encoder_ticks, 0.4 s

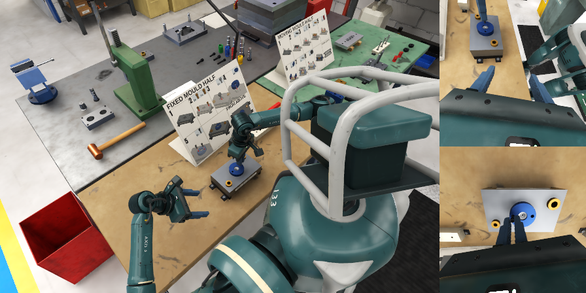R joints 63 39 -74 111 -110 96 -125, 408 -140 97, 0 -1 -100, -22 98 -1, 9. L joints 27 41 -30 111 -82 88 -63, 357 104 140, -25 -73 -64, -94 33 0, 73. Torso joints 466. Base. Camera -10 322 948, 48 -41 -77, -68 -73 -3
2765,2493,1209,3314,794,3142,630,9,2358,2512,1702,3309,1110,3052,1336,73,466,0,0,2048

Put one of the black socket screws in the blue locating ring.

2759,2493,1204,3310,786,3134,628,5,2358,2512,1702,3309,1110,3052,1336,73,466,0,0,2048
